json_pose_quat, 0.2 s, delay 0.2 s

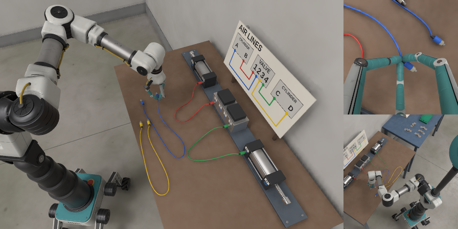R 406 -504 67, 3 2 -100, 79 61 3, 2, tips 0 -4 199, 8 5 200, -7 3 198. Base. Camera -313 -689 968, 56 10 -82, 11 -99 -4
{"arm": {"position": [0.406, -0.504, 0.067], "rotation": [0.008, 0.441, 0.897, 0.014], "gripper": 0.002, "thumb": [0.000, -0.004, 0.199], "index": [0.008, 0.005, 0.200], "middle": [-0.007, 0.003, 0.198]}, "base": [0.000, 0.000, 0.000]}

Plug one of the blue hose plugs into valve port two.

{"arm": {"position": [0.374, -0.596, 0.070], "rotation": [0.033, 0.707, 0.706, 0.023], "gripper": 0.000, "thumb": [0.000, 0.004, 0.196], "index": [-0.005, -0.003, 0.195], "middle": [0.001, 0.000, 0.195]}}
